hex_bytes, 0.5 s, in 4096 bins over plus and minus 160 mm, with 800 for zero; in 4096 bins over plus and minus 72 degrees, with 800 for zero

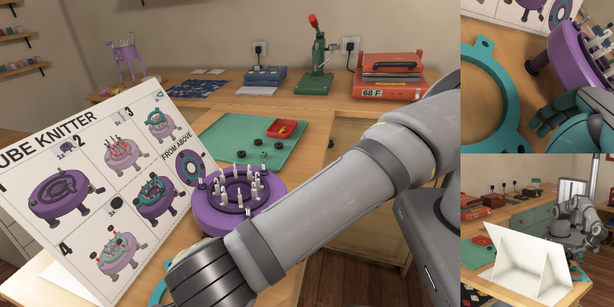R -42 398 239, 5 100 1, 0 -1 100, 38, tips 12 14 104, 18 64 105, 4 64 106. Base. Camera 425, -6 52 85, 99 11 0

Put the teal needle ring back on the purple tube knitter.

80C802885800800800873800800800800800800800800800800800800
